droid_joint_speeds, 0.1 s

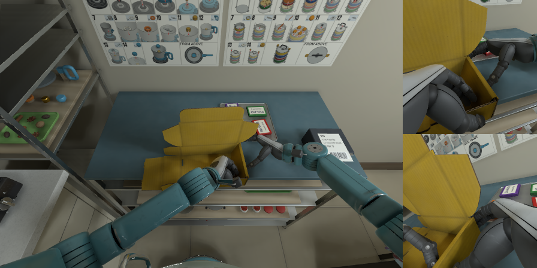R joints 28 32 -40 62 124 -48 -26, 474 -142 46, -24 87 -44, 96 26 -1, 83, tips 13 -5 124, 21 94 126, 4 93 125. L joints 20 6 -57 94 0 -54 80, 391 -112 39, -5 -61 -79, -99 -5 10, 26, tips 15 -23 124, 20 -63 124, 4 -66 125. Torso joints 392. Base. Head 0 52. Camera 116 1 621, 62 0 -79, 0 -100 0

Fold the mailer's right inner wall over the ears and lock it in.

[-0.01, -0.01, -0.01, 0.01, -0.01, 0.02, 0.01, 0.28, 0.009, -0.014, -0.002, 0.000, 0.000, 0.000, 0.000, 0.000, 0.000, 0.00, 0.00, 0.00, 0.04, 0.01, -0.03, 0.00, 0.75, 0.000, 0.000, 0.000, 0.000, 0.000, 0.000, 0.000, 0.000, 0.000, 0.000, 0.000, 0.000, 0.00, 0.00, 0.00]
